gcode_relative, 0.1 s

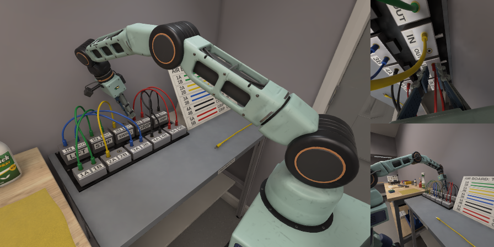R 692 -38 108, -4 -40 -91, 100 -10 0, 20. Base. Camera 42 395 518, 53 -67 -52, -77 -64 4

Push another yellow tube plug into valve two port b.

G91 G1 X-13.1 Y5.7 Z15.1 A3.1 B0.0 C0.9 S20.1
